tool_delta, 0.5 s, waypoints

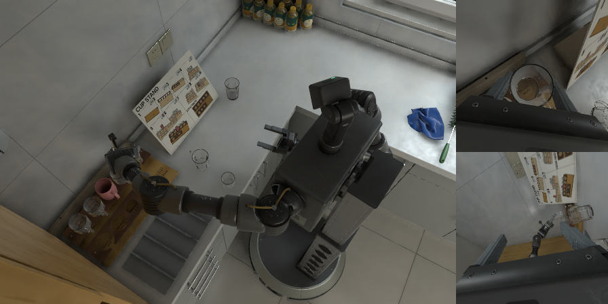R 91 1273 788, -94 -20 27, -23 97 -9, 110. L -504 1312 759, -9 75 65, 99 0 15, 77. Base. Camera 1468, -4 87 49, 100 5 0

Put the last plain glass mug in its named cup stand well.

R500500500500500500500 L473495532501500500490 B500500500
